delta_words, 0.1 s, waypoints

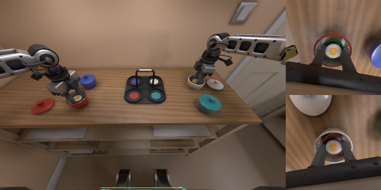R 312 355 430, 0 100 1, -12 1 -99, 40. L -321 354 301, 0 100 0, 19 0 98, 40. Base. Head 0 48. Camera 1276, 0 74 67, 100 0 0

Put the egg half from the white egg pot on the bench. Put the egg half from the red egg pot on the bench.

R up 1 tipaway 0 close 4 L up 1 tipaway 0 close 4 B500500500 E495498
